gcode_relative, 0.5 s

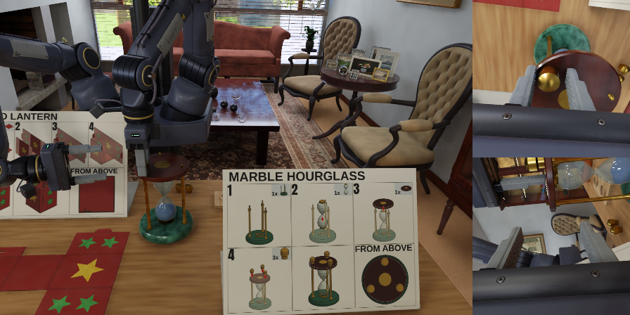R 474 -9 194, -29 96 0, 0 -1 -100, 70. L 511 114 211, 0 0 -100, -99 -11 0, 36. Base. Camera 1221 332 615, -89 0 -46, -2 100 3

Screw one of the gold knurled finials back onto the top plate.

T2 G91 G1 X0.3 Y0.0 Z0.8 A0.4 B0.2 C57.7 S35.7
